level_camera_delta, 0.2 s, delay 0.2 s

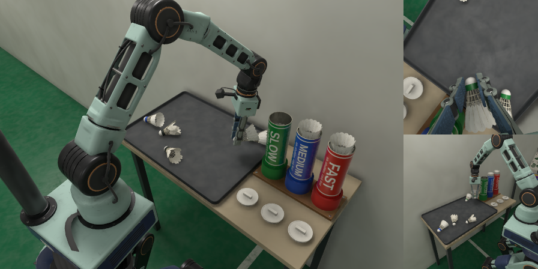R 76 738 822, -16 99 -4, -15 1 99, 25. Camera 845, -4 66 75, 100 6 0

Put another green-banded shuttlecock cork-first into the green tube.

R507435496497510472496
